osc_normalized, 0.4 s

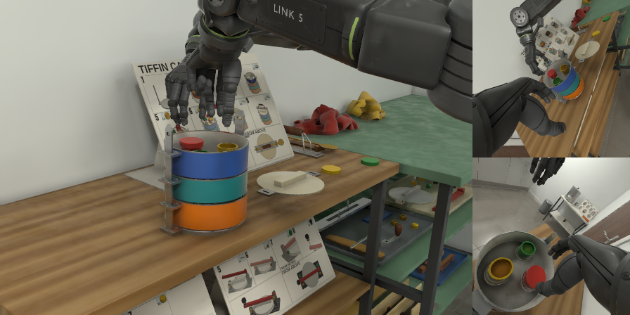R 637 17 195, -3 5 -100, 32 95 3, 54, tips 13 6 104, 20 73 105, 5 73 105, -8 34 56, -17 33 50. L 531 233 254, 0 0 -100, -48 88 0, 46, tips 13 -10 105, 20 -69 105, 6 -69 105, -8 -34 56, -18 -33 50. Base. Camera 366 941 414, 19 -94 -29, -98 -21 3

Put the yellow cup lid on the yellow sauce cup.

[-0.221, -0.276, 0.131, -0.016, -0.026, 0.030, -0.34, 0.000, 0.000, 0.000, 0.000, 0.000, 0.000, 0.000, 0.000, 0.000, 0.000, 0.000, 0.000, 0.000, 0.000, 0.000, 0.000, 0.000, 0.000, 0.000, 0.000, 0.000, -0.14, 0.000, 0.000, 0.000, 0.000, 0.000, 0.000, 0.000, 0.000, 0.000, 0.000, 0.000, 0.000, 0.000, 0.000, 0.000, 0.000, 0.000, 0.000]
